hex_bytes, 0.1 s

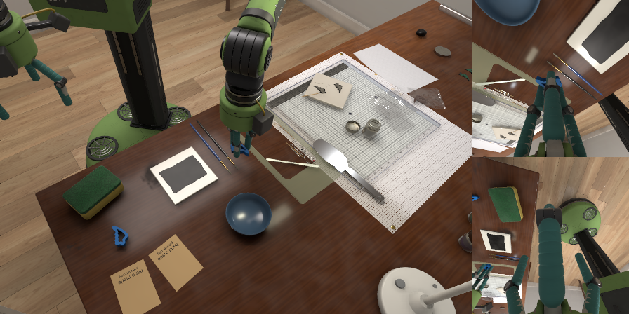R -336 395 402, 0 100 0, -99 0 13, 102. L 32 505 398, 1 100 0, -97 1 -22, 22. Camera 559, 4 81 59, 100 -5 0

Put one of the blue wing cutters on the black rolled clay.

8008008008008008000008078D2816800800800DDC
